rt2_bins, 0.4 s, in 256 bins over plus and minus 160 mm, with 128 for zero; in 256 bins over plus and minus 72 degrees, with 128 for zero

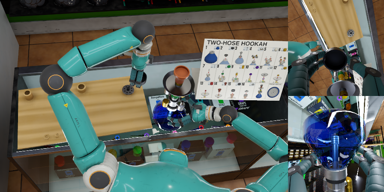R 409 31 84, 9 90 -42, -100 8 -2, 94, tips 0 -56 145, 12 61 147, -12 48 146. L 385 197 304, 1 1 -100, 100 -6 1, 48, tips 0 32 145, 12 -32 146, -12 -33 146. Base. Camera -257 95 1190, 54 6 -84, 22 -97 7

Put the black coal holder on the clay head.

0 128 128 128 128 128 128 96 128 128 128 128 128 128 128 128 128 139 69 172 128 128 124 188 128 128 128 128 128 128 128 128 128 128 128 128
